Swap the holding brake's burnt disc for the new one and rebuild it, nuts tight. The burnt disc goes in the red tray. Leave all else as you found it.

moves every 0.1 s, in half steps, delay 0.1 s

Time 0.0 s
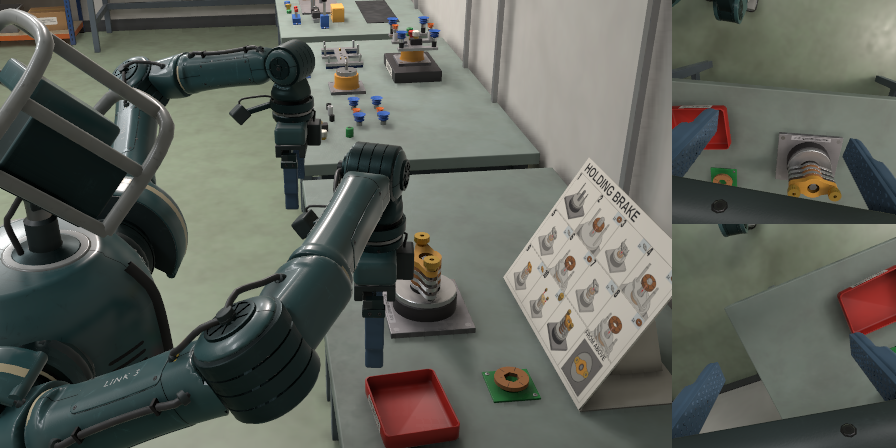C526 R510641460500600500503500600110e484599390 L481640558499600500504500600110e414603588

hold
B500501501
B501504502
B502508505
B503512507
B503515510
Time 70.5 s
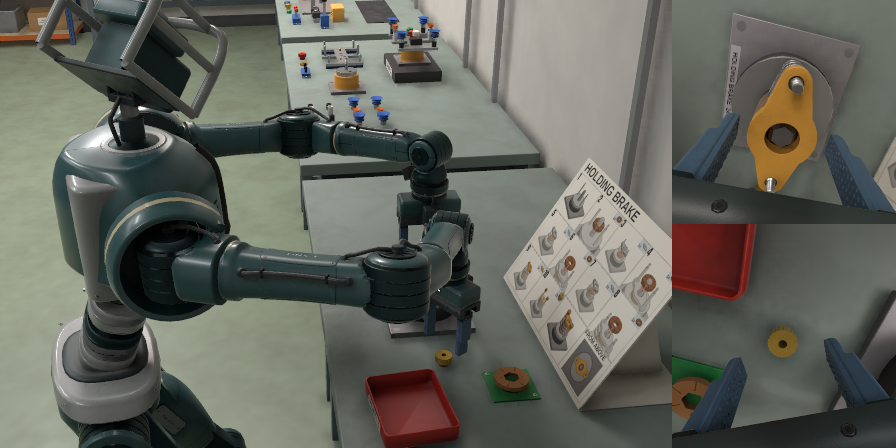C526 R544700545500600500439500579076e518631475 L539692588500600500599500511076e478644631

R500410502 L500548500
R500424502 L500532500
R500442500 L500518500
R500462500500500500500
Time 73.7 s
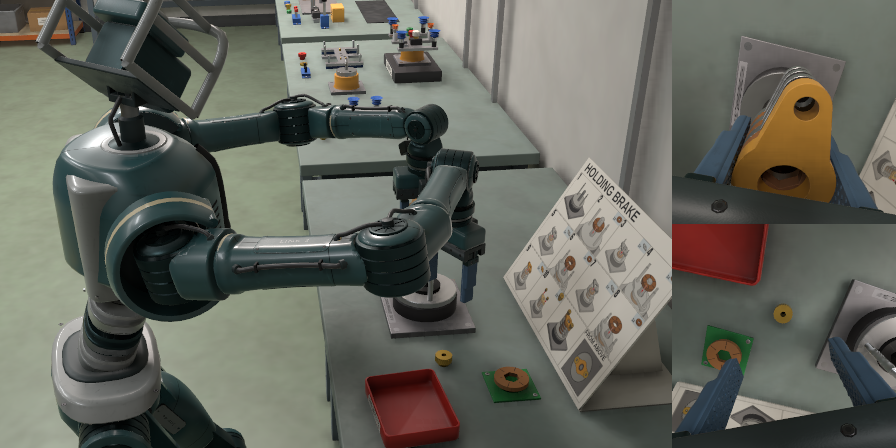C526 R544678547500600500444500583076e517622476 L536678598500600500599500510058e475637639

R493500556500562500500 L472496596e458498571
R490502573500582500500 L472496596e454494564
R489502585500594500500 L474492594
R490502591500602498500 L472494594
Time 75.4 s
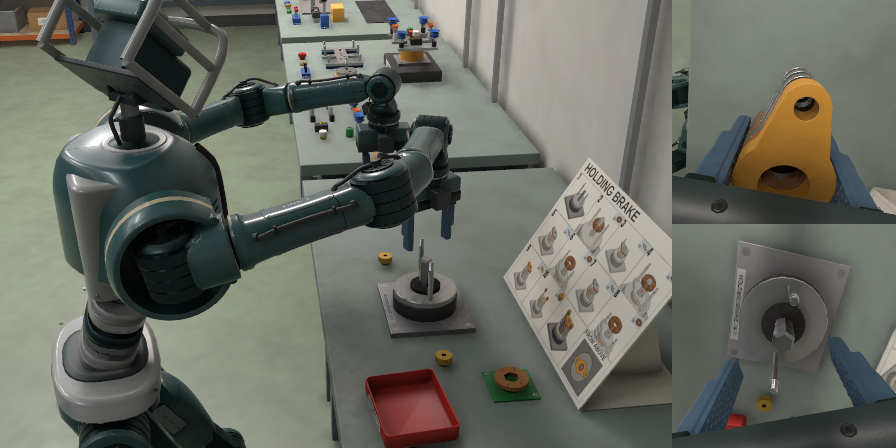C526 R538680589500600500585500552076e516621517 L521678650500600500599500511058e450638668

hold
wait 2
R498520498
R496544498e502512500
R498562498 Le500494500
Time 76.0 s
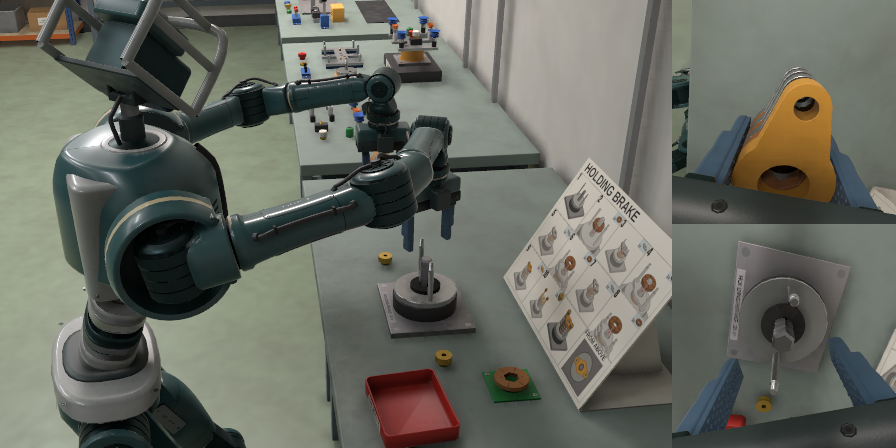C526 R538683589500600500585500552076e516622517 L521678650500600500599500511058e450638668

R498568500
R498568498
R498562498500498500500
R500546498
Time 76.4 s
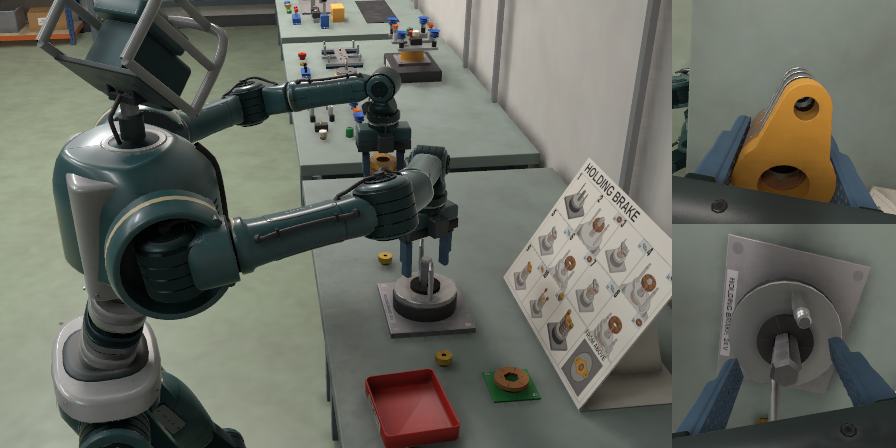C526 R538697589500600500585500552076e516629518 L521678650500600500599500511058e450638668

R500532500
R500514500
hold
hold
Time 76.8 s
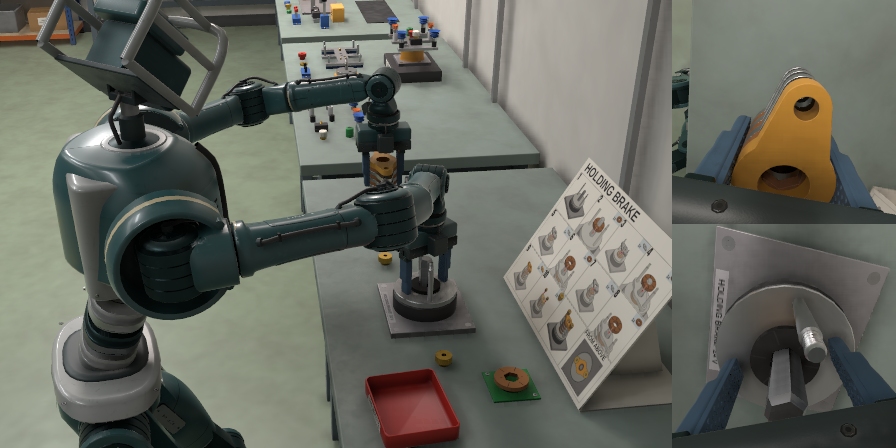C526 R538703589500600500585500553076e516631518 L521678650500600500599500511058e450638668

R498500500500500498460
R498500498500500498460
R500498498500500500460
R500498498500500500460
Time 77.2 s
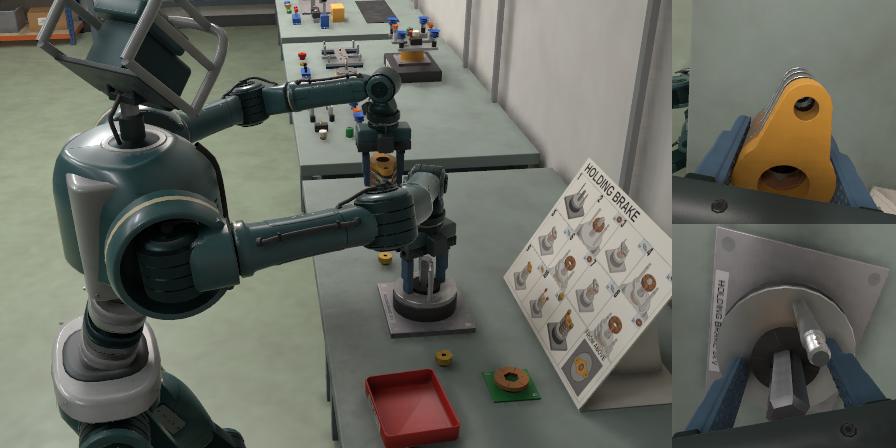C526 R538703589501600500585500553058e517631518 L521678650500600500599500511058e450638668

R498500498500500500490
R498500498500500500490
R500500498500500500490
hold
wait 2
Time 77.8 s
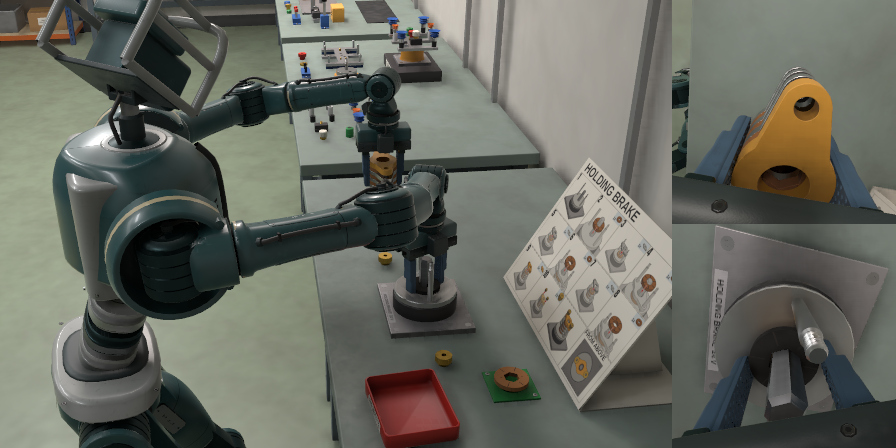C526 R538703589500600500585500553057e517631518 L521678650500600500599500511058e450638668

hold
hold
R498498500
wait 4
R498498498
hold
hold
R498474498
R498450498
R498432498
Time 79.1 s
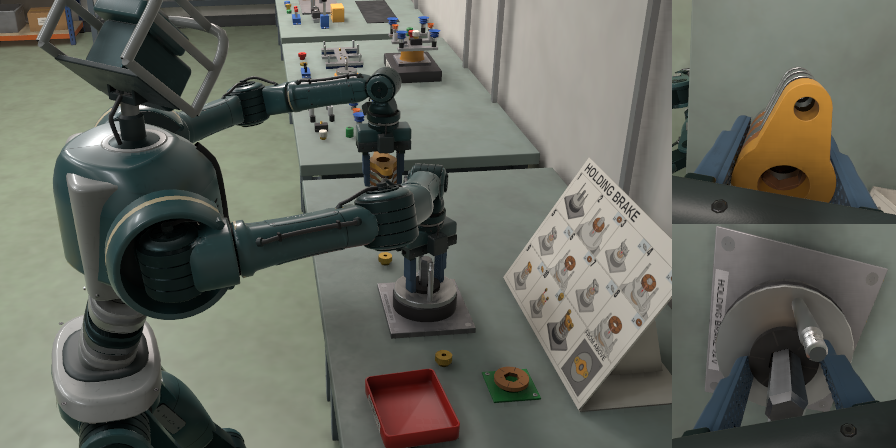C526 R538700589501600500585500553057e517628517 L521678650500600500599500511058e450638668

R498428498
R498426498
R498428496
R495440486
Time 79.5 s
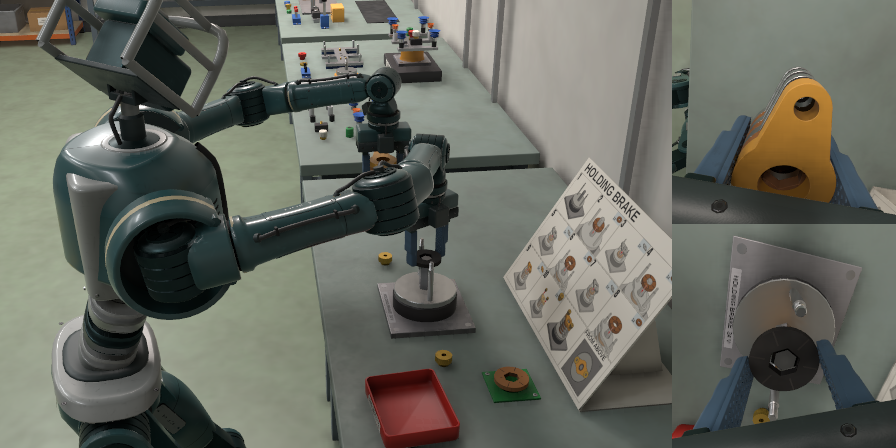C526 R538684588500600500585500553057e516621516 L521678650500600500599500511058e450638668

R493458467500496502500
R490478433500490502500
R484494406500486500500
R481504390500484500500
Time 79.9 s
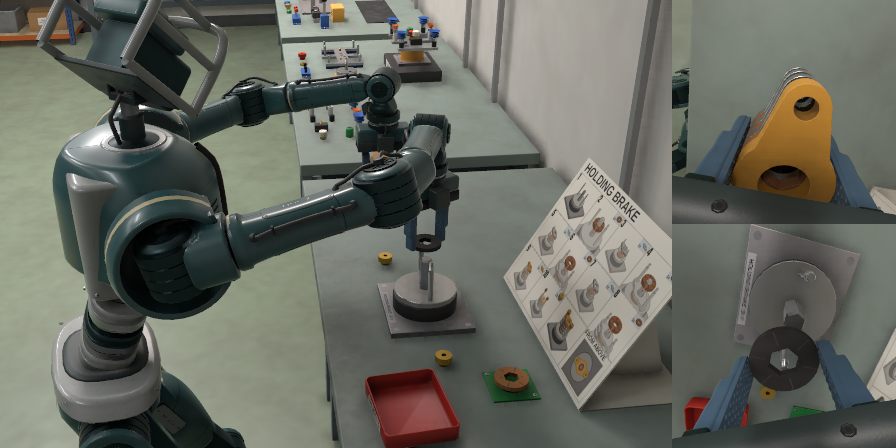C526 R537677578500600500582500557057e518616501 L521678650500600500599500511058e450638668

R482510386500482502500
R480520386500482502500
R480528388500484502500e483510394
R482536388498484502500e475514393
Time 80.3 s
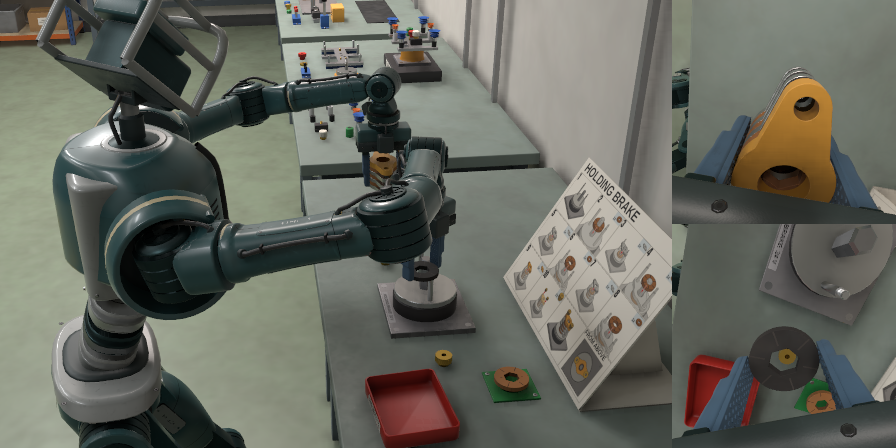C526 R533680554500600501574499567056e516618477 L521678650500600500599500511058e450638668

R482538388498482500500e469520397
R481538390500482500500e462524402
R481538392500484502500
R483536400500486502500
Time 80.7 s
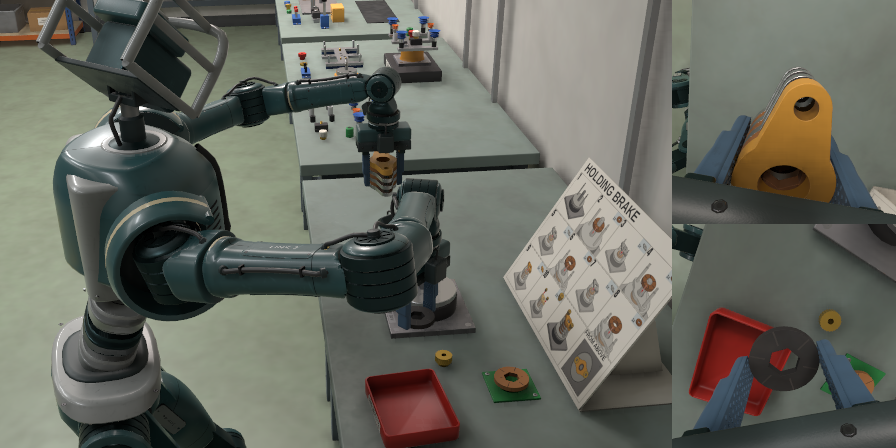C526 R530688530500600501565499576056e508623454 L521678650500600500599500511058e450638668

R484534410498488500500
R488524431498490500500
R492516453500492500500
R496508478
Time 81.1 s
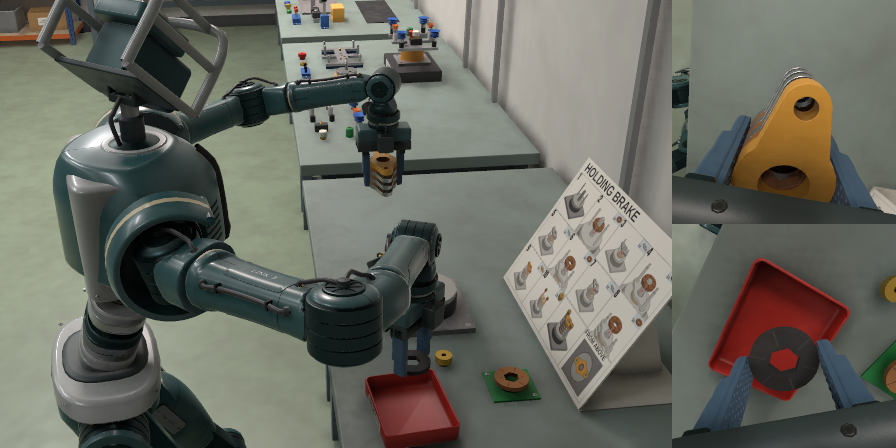C526 R527694512500600500558500581057e499628442 L521678650500600500599500511058e450638668

hold
R500498500498500500500
hold
hold
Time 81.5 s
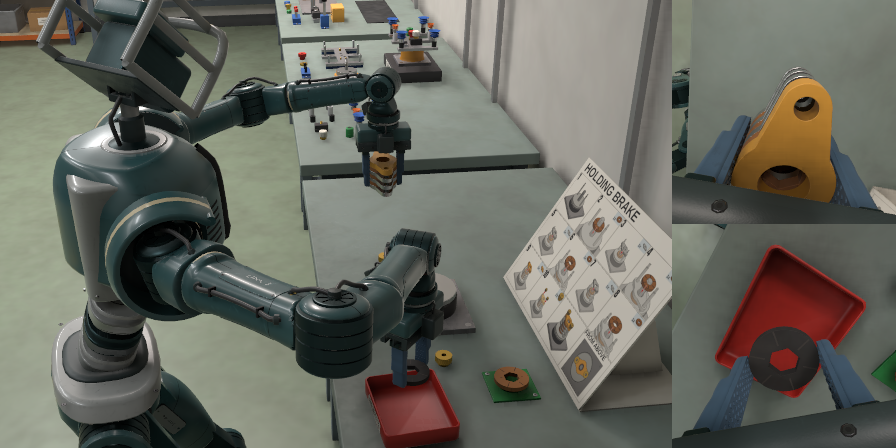C526 R527695511500600500557500582057e499628441 L521678650500600500599500511058e450638668

R502524500
R504550500
R502568498e511516511
R502570498e511516511
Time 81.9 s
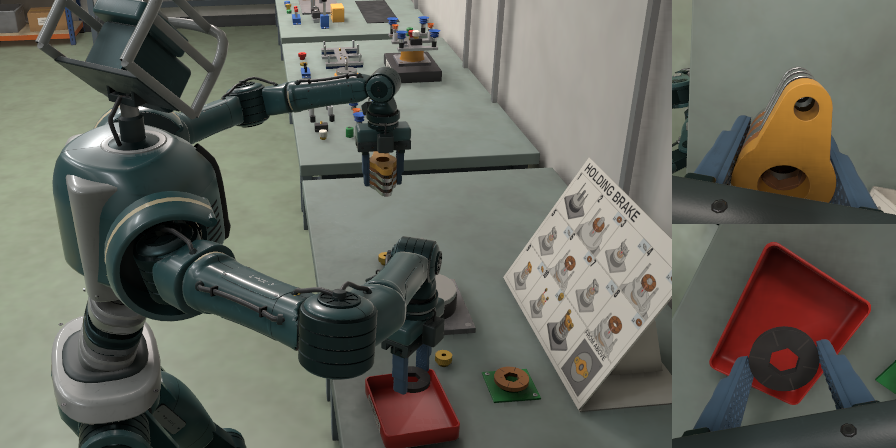C526 R528702511500600499557501582057e500630443 L521678650500600500599500511058e450638668

R500556498e507516507
R500536500e504514502
R500524500e502508500
R498520500e502504500
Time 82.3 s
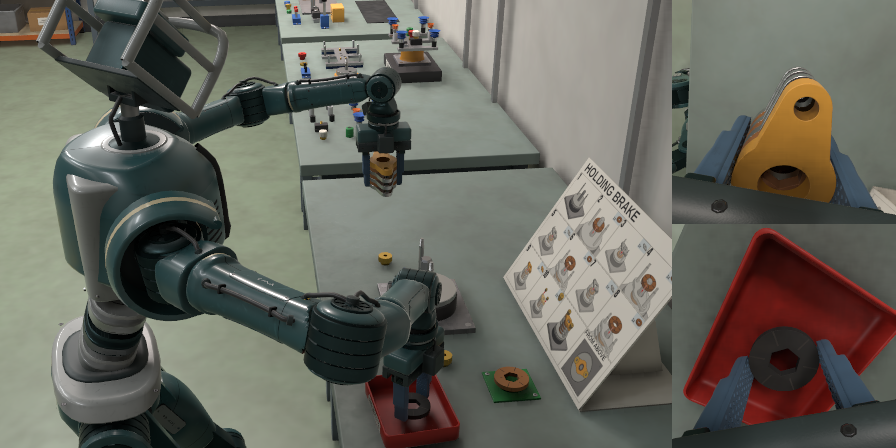C526 R528713511500600500557500582057e502633444 L521678650500600500599500511058e450638668

hold
R500502498
hold
hold
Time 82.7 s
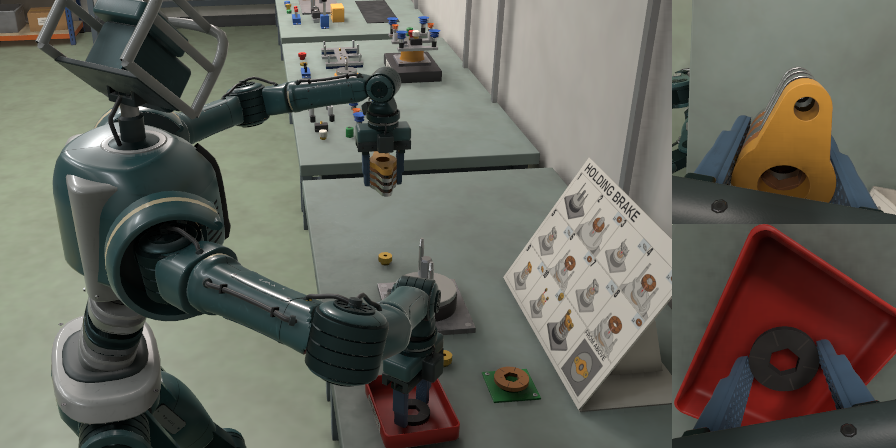C526 R528715511500600500557500582056e502634444 L521678650500600500599500511058e450638668

R498500498
R498498500500500500511
R500498500
hold
hold
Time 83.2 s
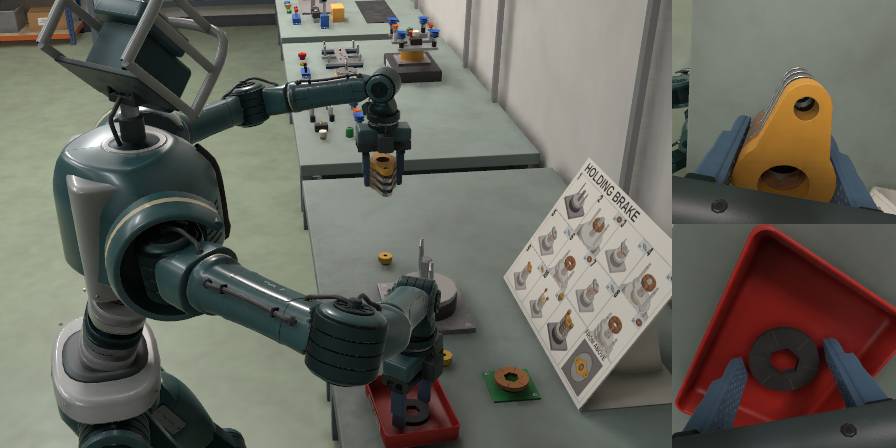C526 R528715511500600500557500582067e502634444 L521678650500600500599500511058e450638668

R500494500
R498472500
R502448500500502500508
R514432505500504500500
